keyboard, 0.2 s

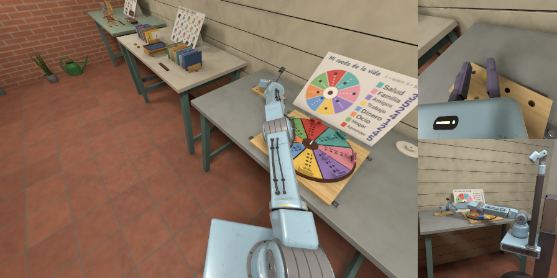R 392 514 909, 28 20 94, 96 -1 -28, 27. Base. Camera 1448, 0 76 65, 100 0 0

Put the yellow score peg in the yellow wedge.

> f1 w1
